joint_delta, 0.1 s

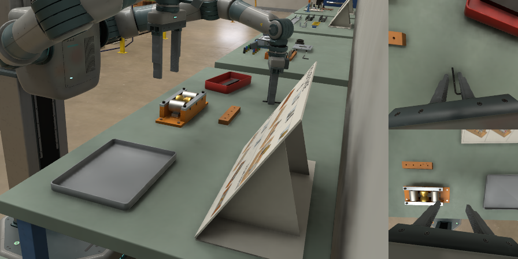R joints 112 32 -83 108 -66 101 -94, 514 -119 178, 0 0 -100, -11 -99 0, 80. L joints 108 29 -119 64 -67 80 44, 754 288 12, 0 0 -100, -26 96 0, 29. Torso joints 546. Base. Camera 986 -1113 467, -33 86 -39, 93 37 5

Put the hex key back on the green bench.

R500500500500501500500500 L505500502500502506500501 B500500500
